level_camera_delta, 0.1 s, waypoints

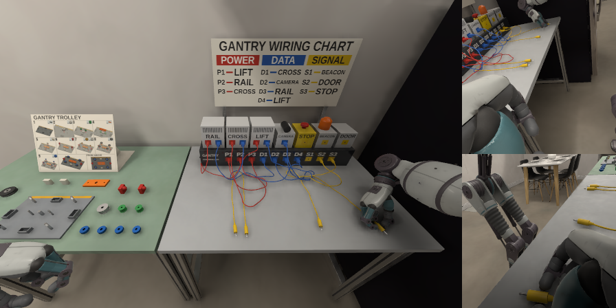R 572 604 328, 12 80 -59, -98 1 -19, 11, tips 25 36 133, 26 81 135, 8 54 93. L -409 459 97, 14 97 -22, -86 1 -51, 12, tips 24 -35 133, 26 -81 136, 9 -54 93. Base. Head 0 37. Camera 603, 0 60 80, 100 0 0

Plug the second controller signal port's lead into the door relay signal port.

R501503500500500500501t499500500i500500500m500500500 L501500501500500500499t500500500m500500500 B500500500 E499500
